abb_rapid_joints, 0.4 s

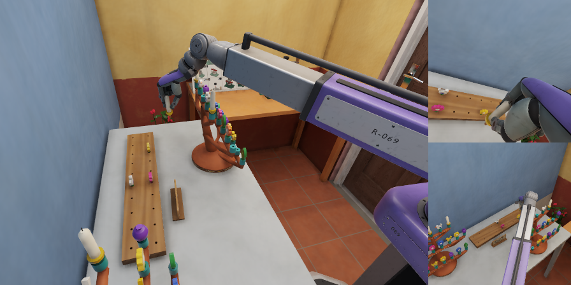R joints 49 97 210 16 -62 -26, 608 -558 1099, 2 -1 -100, 90 -44 3, 0, tips 15 41 121, 15 66 122, 7 33 70, -8 28 64, -17 31 56. Torso joints 710. Base. Camera 606 158 1468, -17 -78 -60, -98 19 4
MoveAbsJ [49.3,97.2,209.7,16.1,-62.0,-26.2], vmax, fine, tool0;
g_MoveTo 0.0;
Set_thumb [15.2,41.0,121.3];
Set_index [15.5,65.6,122.4];
Set_middle [6.8,33.0,70.4];
Set_ring [-7.5,28.5,64.1];
Set_little [-16.5,31.3,56.5];
Set_torso [710.4];
Set_base [0.0,0.0,0.0];

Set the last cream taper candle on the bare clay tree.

MoveAbsJ [56.6,101.9,195.7,19.7,-68.9,-32.0], vmax, fine, tool0;
Set_thumb [17.2,53.4,115.7];
Set_index [17.1,53.9,119.8];
Set_middle [6.8,32.9,70.0];
Set_ring [-7.8,28.5,62.2];
Set_little [-16.2,31.0,57.8];
Set_base [0.1,0.1,0.0];
